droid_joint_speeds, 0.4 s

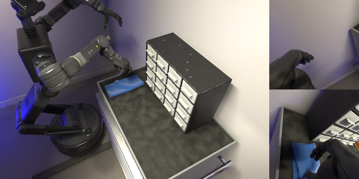R joints -10 116 25 123 79 -76 80, 423 -386 87, -1 -1 -100, 83 -56 0, 34, tips 15 22 124, 23 71 125, 6 71 125, -10 40 66, -21 39 59. L joints 119 6 -80 81 76 -97 73, 500 -61 201, 0 0 -100, -100 0 0, 96, tips 15 12 123, 21 -106 124, 4 -106 125, -13 -107 122, -28 -104 102. Torso joints 251. Camera 162 -1134 796, 27 62 -74, 90 -44 -4

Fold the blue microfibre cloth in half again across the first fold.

[-0.16, -0.06, 0.06, -0.29, 0.21, 0.41, -0.91, 0.65, 0.000, 0.000, 0.000, 0.000, 0.000, 0.000, 0.000, 0.000, 0.000, 0.000, 0.000, 0.000, 0.000, 0.000, 0.000, 0.00, 0.00, 0.00, 0.00, 0.00, 0.00, 0.00, 0.00, 0.000, 0.000, 0.000, 0.000, 0.000, 0.000, 0.000, 0.000, 0.000, 0.000, 0.000, 0.000, 0.000, 0.000, 0.000, 0.000]
